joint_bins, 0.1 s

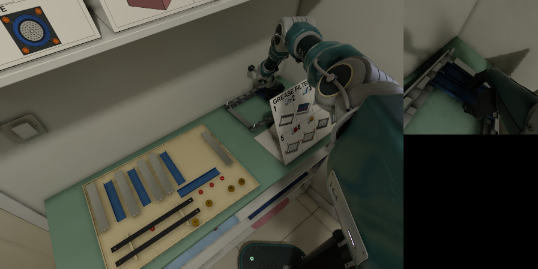R joints 32 85 -119 53 -77 34 -57, 27 -768 883, 0 0 -100, -80 -60 0, 29, tips 14 25 124, 23 69 126, 6 69 125, -10 43 56, -22 42 51. Torso joints 888. Base. Camera 302 147 1649, 9 -65 -76, -100 -5 -7

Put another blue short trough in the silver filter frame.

128 128 128 128 128 128 128 40 128 128 128 128 128 128 128 128 128 128 128 128 128 128 128 128 128 128 128
